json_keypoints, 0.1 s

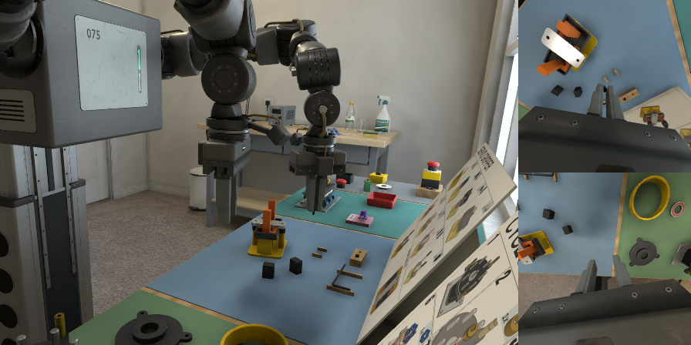R 440 -138 160, 0 0 -100, 11 -99 0, 30. L 546 102 113, 0 0 -100, 84 54 0, 7. Base. Camera 654 -676 361, -28 93 -23, 95 30 4
{"right": {"points": [439.8, -138.3, 280.0, 436.7, -113.5, 160.0, 442.4, -163.3, 160.0]}, "left": {"points": [545.7, 101.5, 233.3, 557.5, 108.9, 113.4, 534.5, 94.3, 113.3]}, "base": [0.0, 0.0, 0.000]}

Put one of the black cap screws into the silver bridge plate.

{"right": {"points": [439.7, -138.2, 280.0, 437.0, -113.6, 160.0, 442.6, -163.4, 160.1]}, "left": {"points": [523.2, 99.6, 233.9, 531.0, 106.5, 113.9, 516.1, 93.0, 113.8]}, "base": [0.1, 0.0, 0.000]}
